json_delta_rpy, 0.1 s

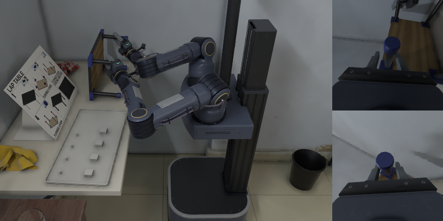R 533 -408 212, 66 -57 48, 9 -58 -81, 44. L 534 -100 214, 55 -82 17, 11 -12 -99, 47. Base. Camera 265 1280 918, -1 -81 -59, -100 1 0

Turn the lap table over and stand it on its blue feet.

{"right": {"grip": 0.46}, "left": {"grip": 0.46}}
